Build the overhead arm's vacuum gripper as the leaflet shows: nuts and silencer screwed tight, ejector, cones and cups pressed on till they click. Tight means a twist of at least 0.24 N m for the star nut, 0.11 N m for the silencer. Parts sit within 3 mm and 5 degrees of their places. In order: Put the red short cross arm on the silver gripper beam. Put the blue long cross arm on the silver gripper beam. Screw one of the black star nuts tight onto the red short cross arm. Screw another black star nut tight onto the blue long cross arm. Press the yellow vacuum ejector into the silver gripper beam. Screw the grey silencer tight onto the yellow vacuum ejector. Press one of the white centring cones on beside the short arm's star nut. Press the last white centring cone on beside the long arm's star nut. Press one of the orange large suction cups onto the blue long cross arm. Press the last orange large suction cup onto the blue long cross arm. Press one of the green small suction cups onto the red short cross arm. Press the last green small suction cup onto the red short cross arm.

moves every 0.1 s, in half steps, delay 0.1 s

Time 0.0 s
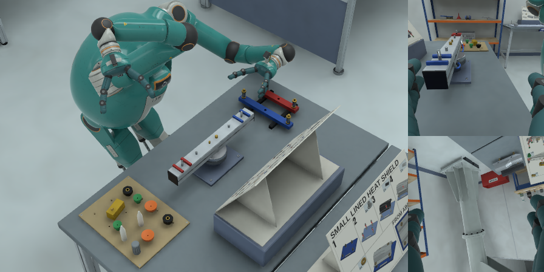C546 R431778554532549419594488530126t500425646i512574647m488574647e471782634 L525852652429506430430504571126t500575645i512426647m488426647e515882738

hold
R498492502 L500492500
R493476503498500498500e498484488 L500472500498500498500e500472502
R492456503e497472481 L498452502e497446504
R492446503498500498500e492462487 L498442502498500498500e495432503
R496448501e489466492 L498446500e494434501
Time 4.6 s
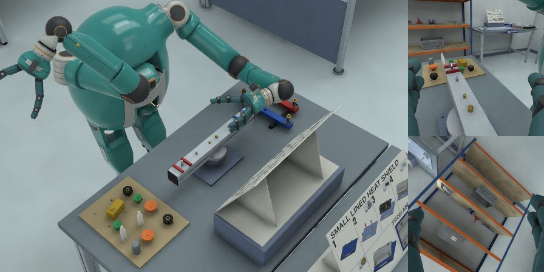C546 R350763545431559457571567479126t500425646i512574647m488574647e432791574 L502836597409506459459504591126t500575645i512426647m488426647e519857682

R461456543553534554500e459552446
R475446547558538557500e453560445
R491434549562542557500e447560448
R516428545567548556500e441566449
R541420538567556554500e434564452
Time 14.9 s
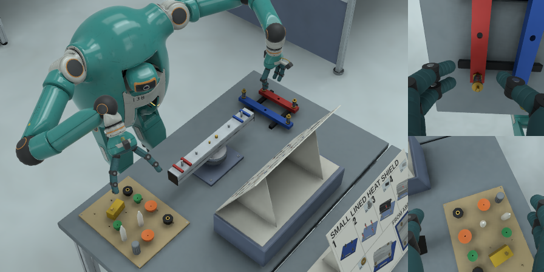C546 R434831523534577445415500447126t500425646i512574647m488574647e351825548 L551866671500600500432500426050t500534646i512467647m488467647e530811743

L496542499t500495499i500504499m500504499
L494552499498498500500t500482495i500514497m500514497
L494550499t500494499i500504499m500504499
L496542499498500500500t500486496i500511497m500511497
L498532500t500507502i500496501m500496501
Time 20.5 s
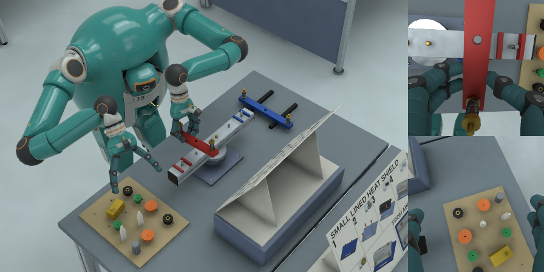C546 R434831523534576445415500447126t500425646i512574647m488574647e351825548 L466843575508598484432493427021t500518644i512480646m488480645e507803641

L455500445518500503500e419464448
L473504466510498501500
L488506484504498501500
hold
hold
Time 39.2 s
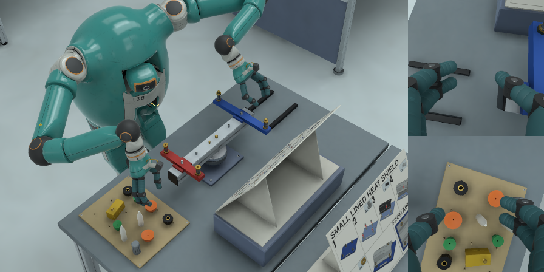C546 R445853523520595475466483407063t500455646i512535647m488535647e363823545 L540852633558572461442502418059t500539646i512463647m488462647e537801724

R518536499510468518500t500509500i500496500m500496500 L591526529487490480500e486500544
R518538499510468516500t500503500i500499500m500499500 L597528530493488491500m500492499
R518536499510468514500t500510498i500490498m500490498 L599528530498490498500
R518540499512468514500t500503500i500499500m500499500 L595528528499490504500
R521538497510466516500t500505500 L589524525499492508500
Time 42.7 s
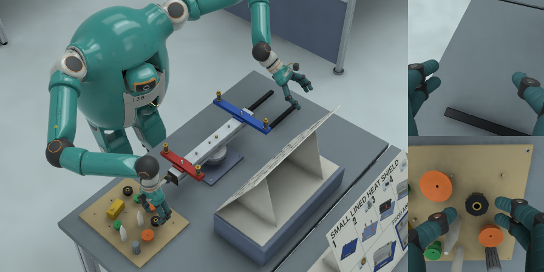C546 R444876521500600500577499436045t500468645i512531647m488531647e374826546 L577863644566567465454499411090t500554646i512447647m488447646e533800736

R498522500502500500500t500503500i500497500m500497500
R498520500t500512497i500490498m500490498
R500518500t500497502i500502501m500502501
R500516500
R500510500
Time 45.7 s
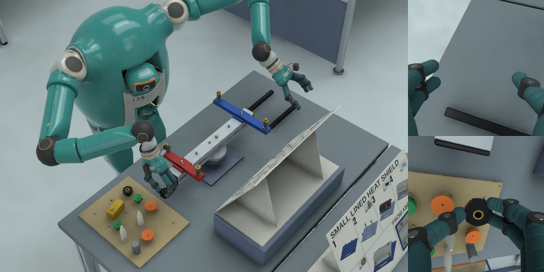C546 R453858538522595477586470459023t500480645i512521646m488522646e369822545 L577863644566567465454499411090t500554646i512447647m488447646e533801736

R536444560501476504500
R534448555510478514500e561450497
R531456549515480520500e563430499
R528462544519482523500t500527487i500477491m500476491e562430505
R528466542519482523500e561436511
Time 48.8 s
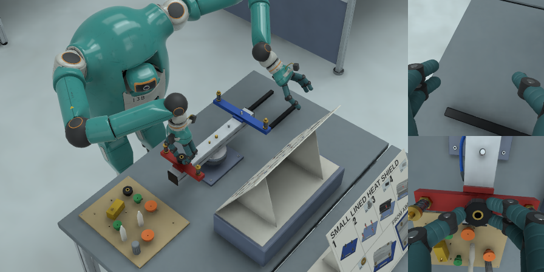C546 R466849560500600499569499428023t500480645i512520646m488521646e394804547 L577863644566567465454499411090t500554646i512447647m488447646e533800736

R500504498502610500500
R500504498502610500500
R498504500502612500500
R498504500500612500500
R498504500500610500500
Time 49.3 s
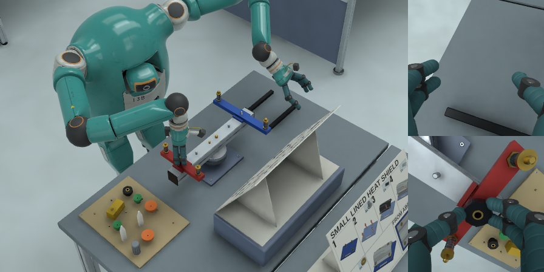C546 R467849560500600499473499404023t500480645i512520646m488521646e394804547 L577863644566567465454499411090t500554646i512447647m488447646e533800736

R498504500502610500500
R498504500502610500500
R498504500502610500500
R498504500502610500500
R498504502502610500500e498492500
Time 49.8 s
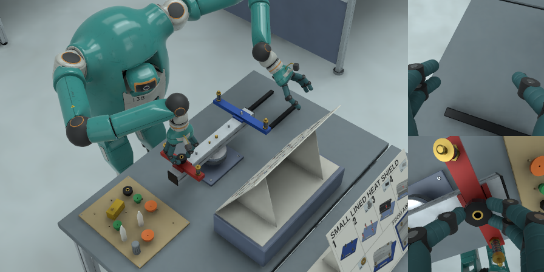C546 R467849560500600499403500474023t500480645i512520646m488521646e394803547 L577863644566567465454499411090t500554646i512447647m488447646e533800736

R498504502502610500500
R498504502502610500500
R498504502502610500500
R498504502500612500500
R497504504500612500500
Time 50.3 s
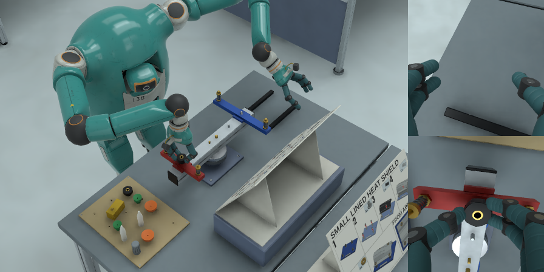C546 R467849559500600499429500570023t500480645i512519646m488521646e394802547 L577863644566567465454499411090t500554646i512447647m488447646e533800736

R497504504500610500500
R499504504502610500500
R499504504502610500500
R499504504500610500500
R499504504500610500500
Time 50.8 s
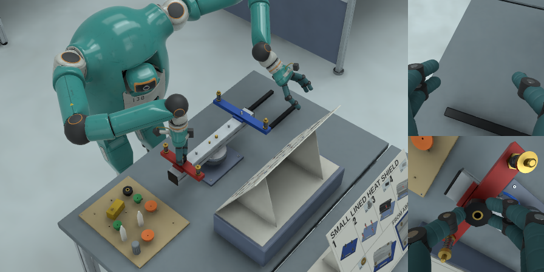C546 R466849559500600499525501597023t500480645i512519645m488521646e393801547 L577863644566567465454499411090t500554646i512447647m488447646e533800736

R500504502500610500500
R500504502500602500500
R502504502500564500500
R502504500500524500500
hold
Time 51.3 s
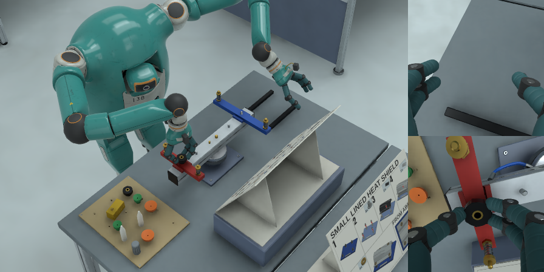C546 R466849560500600499581500558023t500480645i512519645m488521646e393800547 L577863644566567465454499411090t500554646i512447647m488447646e533800736

hold
R502502500500506500500t500528486i500478491m500477491
R502500500500510500500t500510497i500492498m500492498
R502500500500498500500t500499500i500501500m500501500
R500500500500478500500t500498500i500502500m500502500
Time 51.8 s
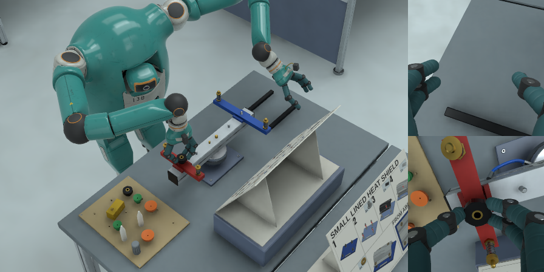C546 R466849560500600499582500557025t500478645i512520646m488521646e393800547 L577863644566567465454499411090t500554646i512447647m488447646e533800736

R500502500500442500500t500498500i500503500m500503500
R500502498500412500500t500497500i500504500m500504500
R502500500500398500500t500494500i500506500m500506500
R502500500500396500500m500504500
R502500500500396500500
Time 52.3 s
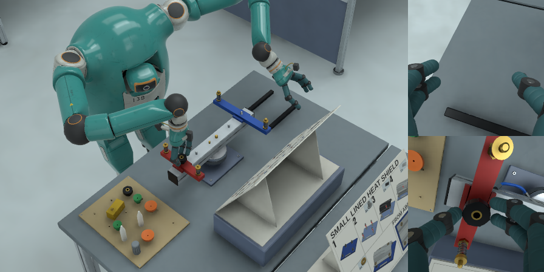C546 R466849560500600500518500598038t500472645i512526646m488528646e393801547 L577863644566567465454499411090t500554646i512447647m488447646e533800736

R502500500498396500500
R502500500498394500500
R500500500500394502500
R500500500500396502500
R500500502500396500500
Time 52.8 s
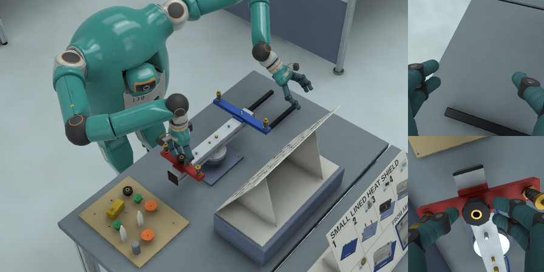C546 R466849560500600500427500569040t500470645i512528646m488528646e394802547 L577863644566567465454499411090t500554646i512447647m488447646e533800736

R500500502500396500500
R500502500500396500500
R502502500500394500500
R500500502500394500500
R500500502498396500500e498496500
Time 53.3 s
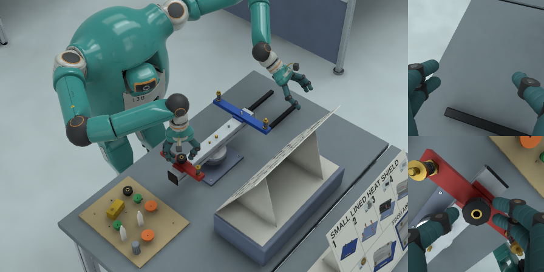C546 R467849560500600500403500475040t500470645i512528646m488528646e394803547 L577863644566567465454499411090t500554646i512447647m488447646e533800736

R500500500498396500500
R500500500500396500500
R498500500500396500500
R498500500500396500500
R498500500500396500500
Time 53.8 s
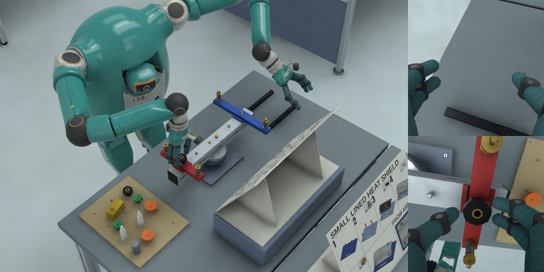C546 R466849560500600499468499405040t500470645i512528646m488528646e394803547 L577863644566567465454499411090t500554646i512447647m488447646e533800736

R500500500500394500500
R500500500500394500500
R500500500500396500500
R498500500500396500500
R498500500500396500500
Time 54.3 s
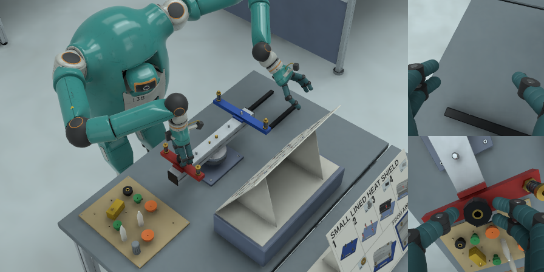C546 R466849560500600500562500422040t500470645i512528646m488528646e394804547 L577863644566567465454499411090t500554646i512447647m488447646e533800736

R498500498500398500500t500504500i500497500m500497500
R500502498498406500500t500512500i500489500m500489500
R500502500498420500500
R500500500500446500500t500512500i500489500m500489500
R500500500500474502500t500506498i500496499m500496499
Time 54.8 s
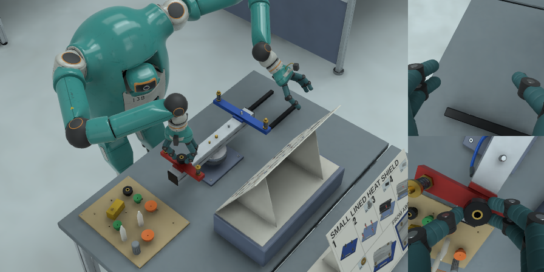C546 R466849560501600499599499488026t500478646i512522647m488521647e394805547 L577863644566567465454499411090t500554646i512447647m488447646e533800736

R500500500500500502500t500521490i500485494m500485494
R500502500500524500500t500534480i500474488m500474488
R500500502500558500500t500537477i500471486m500471486
R500500502500588500500t500537478i500470486m500470486
R500500500500600500500m500469486
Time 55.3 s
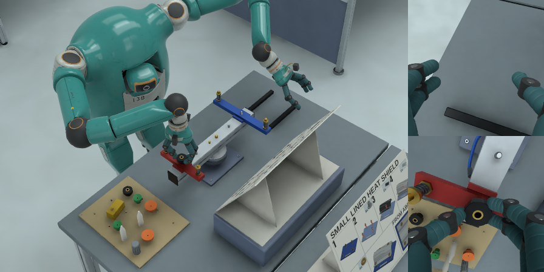C546 R466849560500600499588500453023t500480645i512520646m488521646e394805547 L577863644566567465454499411090t500554646i512447647m488447646e533800736

R500498500502604500500
R500498500502604500500
R500500500500604500500
R500500500500602500500
R500498500500602500500e498490500
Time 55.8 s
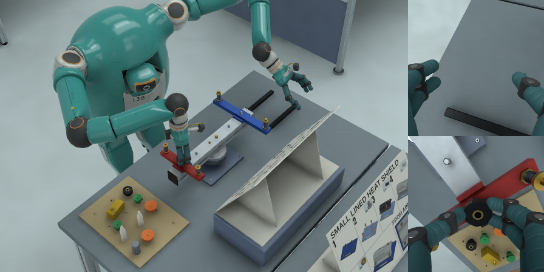C546 R466849560500600499510499400023t500480645i512520646m488521646e394804547 L577863644566567465454499411090t500554646i512447647m488447646e533800736

R500498500502604500500
R500500500502604500500
R498500500500604500500
R498498500500602500500
R498500500502602498500
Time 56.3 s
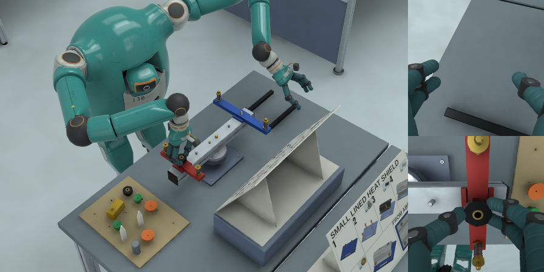C546 R467849560500600499423499437023t500480645i512520646m488521646e394803547 L577863644566567465454499411090t500554646i512447647m488447646e533800736

R498500500502604498500
R498500500500604500500
R498500500500602500500
R498500502500602500500
R498500502502604498500
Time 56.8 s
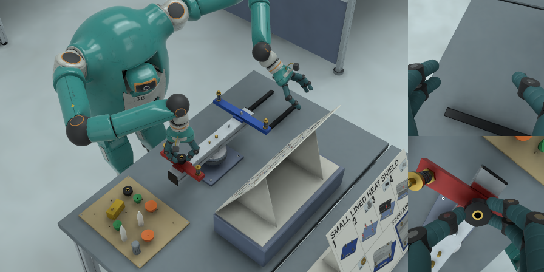C546 R467849559500600499404500529023t500480645i512520646m488521646e394802547 L577863644566567465454499411090t500554646i512447647m488447646e533800736

R498500502502602498500
R498500502500602500500
R498500502500602500500
R497500504500602500500
R497500504500604500500
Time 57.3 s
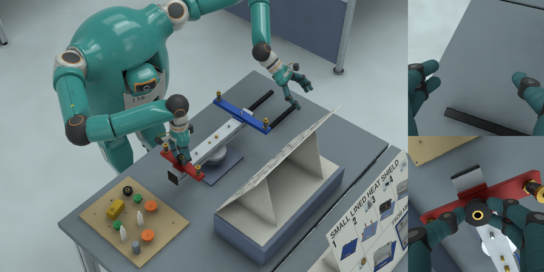C546 R466849559500600500471500596023t500480645i512520646m488521646e394802547 L577863644566567465454499411090t500554646i512447647m488447646e533800736

R497500504500604500500
R499500504500602500500
R499500504500602500500e498488502
R499500504500602500500
R499500504500596500500
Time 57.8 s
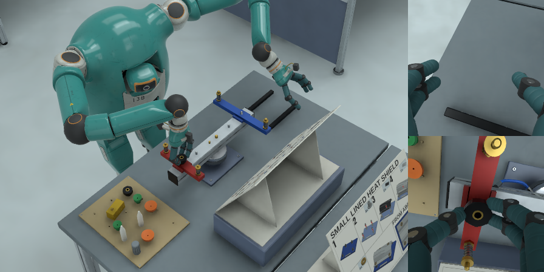C546 R466849559500600500564500577023t500480645i512520646m488521646e393800547 L577863644566567465454499411090t500554646i512447647m488447646e533800736

R500500502500560500500
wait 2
R502500502500500500500
hold
Rt500528486i500477491m500476490
R502500502500506500500t500510497i500492498m500491498
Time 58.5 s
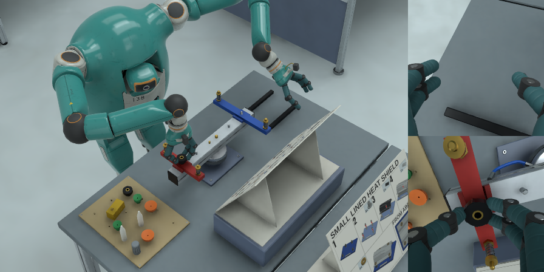C546 R466849559500600500582500558023t500480645i512520646m488521646e393800547 L577863644566567465454499411090t500554646i512447647m488447646e533800736

R502500502500510500500t500499500i500501500m500501500
R500500500500498500500t500498500i500502500m500502500
R500500500500476502500t500498500i500503500m500504500
R500500500500442500500t500497500i500504500m500504500
R500500500498412500500t500494500i500506500m500506500
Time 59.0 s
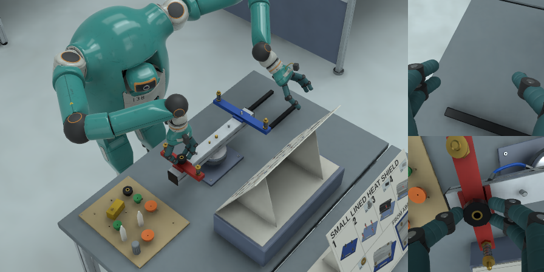C546 R466849560500600500570500571031t500475645i512523646m488524647e393800547 L577863644566567465454499411090t500554646i512447647m488447646e533800736

R500500498498398500500t500493500i500505500
R502500498500396500500t500496500m500503500
R502500500500396500500
R502500500498396500500
R502500500498396500500
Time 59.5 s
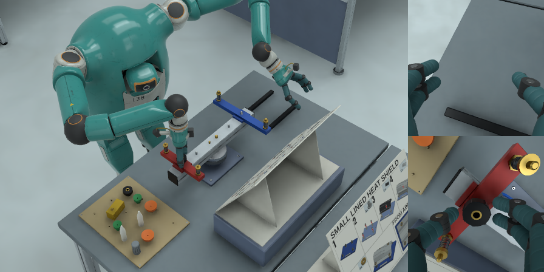C546 R466849559500600500479501598041t500470646i512528646m488529647e393801547 L577863644566567465454499411090t500554646i512447647m488447646e533800736

R500500500500394500500
R500500500500394500500
R500500502500396500500
R502500502498396500500
R500500500498396500500
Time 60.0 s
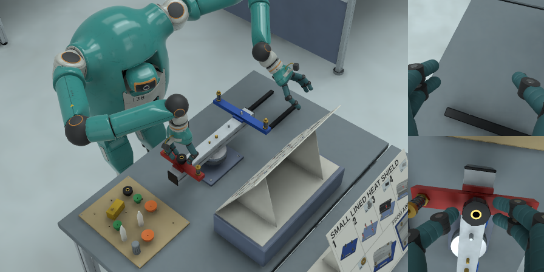C546 R467849560500600500406500535041t500470646i512528646m488529647e394803547 L577863644566567465454499411090t500554646i512447647m488447646e533800736

R500500500500396500500
R500500502500396500500
R500500502498396500500
R500500500498394500500
R500500500500394500500
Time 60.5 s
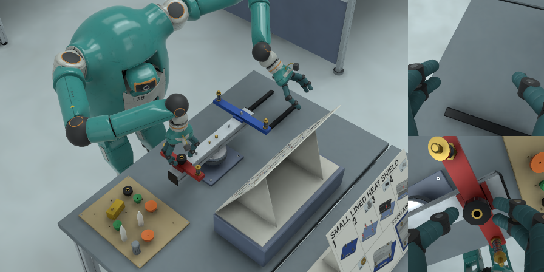C546 R467849560500600499420500440041t500470646i512528646m488529647e394803547 L577863644566567465454499411090t500554646i512447647m488447646e533800736

R498500500500396500500
R498500502498396500500
R500500500498396500500
R500500500500396500500
R498500500500396500500
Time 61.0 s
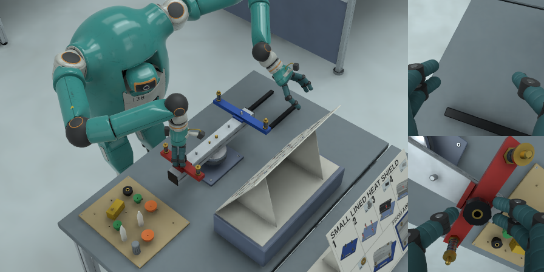C546 R466849560500600500506500400041t500470646i512528646m488529647e394804547 L577863644566567465454499411090t500554646i512447647m488447646e533800736

R498500500500396500500
R498500500500394502500
R500500500500394502500
R500500500500398500500t500504500i500496500m500496500
R500500498500406500500t500512500i500488500m500488500
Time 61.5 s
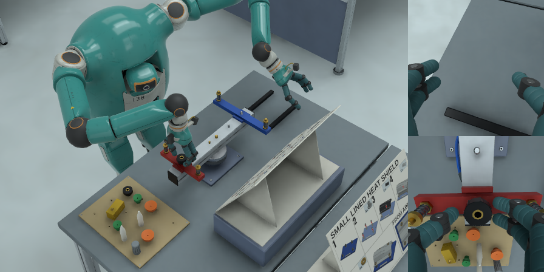C546 R466849560500600500587500451040t500470646i512528646m488528647e394805547 L577863644566567465454499411090t500554646i512447647m488447646e533800736

R498500498498420500500t500512500m500488500
R500500500500448500500t500512500i500488500m500488500
R500500500500476500500t500506497i500495498m500495498
R500502502500500500500t500520490i500484493m500484493
R500502502500522500500t500533480i500474487m500474487
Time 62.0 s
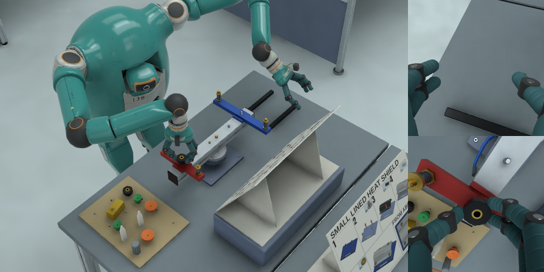C546 R466849560500600499599500489025t500478646i512521647m488521647e394805547 L577863644566567465454499411090t500554646i512447647m488447646e533800736

R500500502500558500500t500536479i500472487m500471486
R500498502500588500500t500537479i500470487m500470486
R500498502500600500500t500536479i500470486
R500498502502604500500
R502498500502604500500
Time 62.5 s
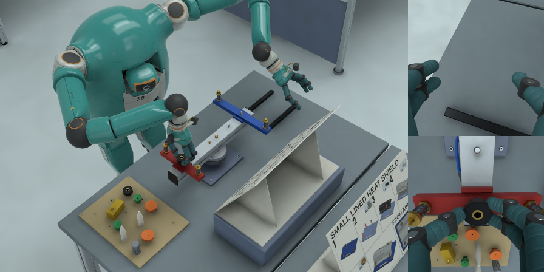C546 R466849560500600500563500422023t500480645i512520646m488520646e394805547 L577863644566567465454499411090t500554646i512447647m488447646e533800736

R502498500500602500500e500490500
R500498500500604500500
R500498500500604500500
R500498500500602500500
R500498500500602500500
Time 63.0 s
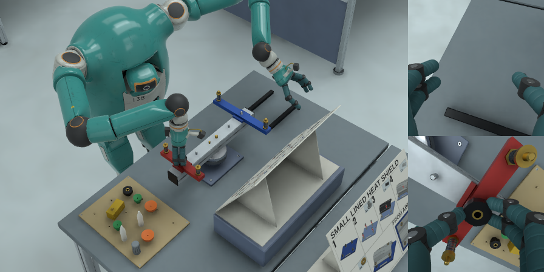C546 R466850560500600499470499404023t500480645i512520646m488520646e394804547 L577863644566567465454499411090t500554646i512447647m488447646e533800736

R500498500502604498500
R500498500502604498500
R500498500500604500500
R500498500500604500500
R498498500500602500500
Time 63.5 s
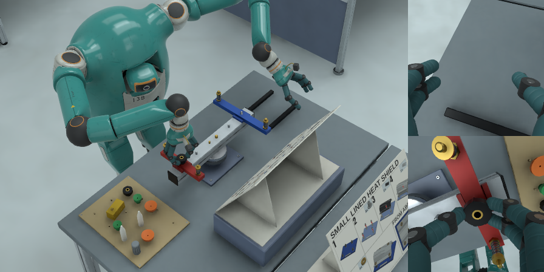C546 R467850560500600499404499472023t500480645i512520646m488520646e394803547 L577863644566567465454499411090t500554646i512447647m488447646e533800736

R498498500502602498500
R498500500502604498500
R498498500500604500500
R498498500500602500500
R498500500500602500500
